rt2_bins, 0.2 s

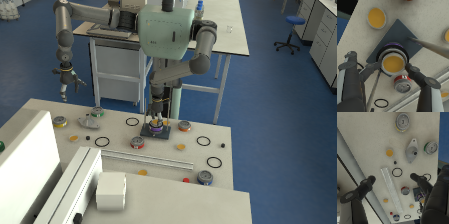R 482 -427 310, -2 0 -100, -98 18 2, 80, tips 0 -50 145, 23 103 129, 0 48 146, -23 103 129. L 315 12 97, -1 1 -100, 80 60 0, 51, tips 0 37 145, 23 -85 143, 0 -32 146, -23 -80 145. Base. Camera 1697 246 1162, -81 -9 -58, -16 98 7

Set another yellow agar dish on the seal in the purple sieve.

0 128 128 128 128 128 128 93 128 128 128 128 128 128 128 128 128 128 128 128 129 128 137 128 128 128 149 128 129 128 128 130 128 128 128 128 128 128 128 128 128 128
